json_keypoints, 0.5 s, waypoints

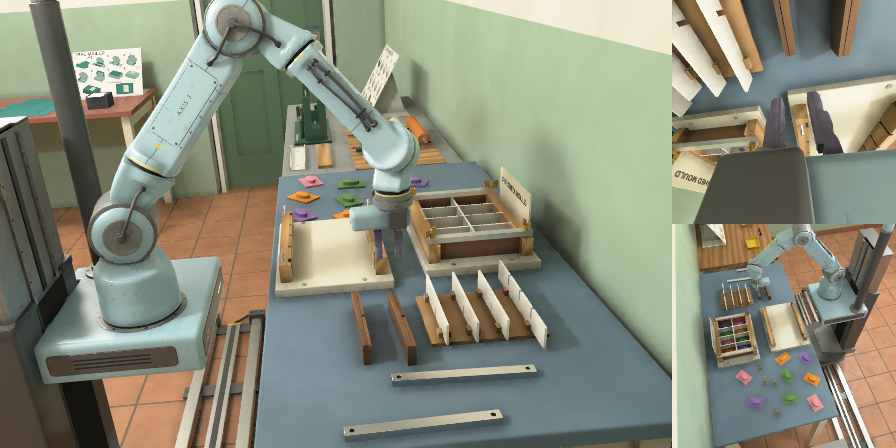R 544 -28 111, 0 0 -100, -100 -3 0, 24. Base. Camera 409 -1046 603, 3 92 -39, 100 -6 -7
{"arm": {"points": [543.1, -28.9, 230.7, 565.3, -27.7, 110.8, 521.8, -29.2, 110.6]}, "base": [0.0, 0.0, 0.000]}

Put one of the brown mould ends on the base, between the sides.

{"arm": {"points": [543.2, -117.4, 207.7, 565.4, -116.0, 87.8, 521.9, -118.1, 87.7]}, "base": [0.0, 0.1, 0.000]}
